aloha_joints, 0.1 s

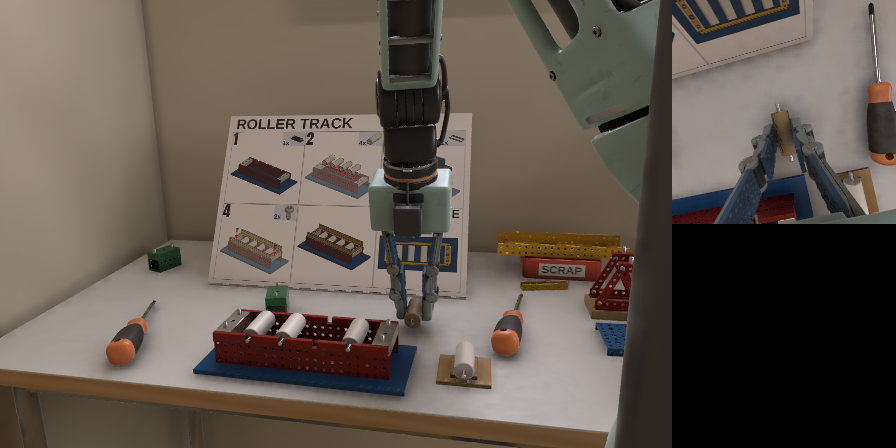R joints -48 28 -48 119 26 32 9, 492 28 38, 20 -10 -97, -42 -91 0, 21. Torso joints 255. Base. Camera -208 274 347, 95 -19 -26, -21 -98 -3
[-0.836, 0.486, -0.836, 2.084, 0.454, 0.564, 0.164, 0.15, 0.255, 0.000, 0.000, 0.000]

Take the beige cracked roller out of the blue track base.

[-0.828, 0.491, -0.827, 2.086, 0.460, 0.557, 0.159, 0.09, 0.255, 0.000, 0.000, 0.000]
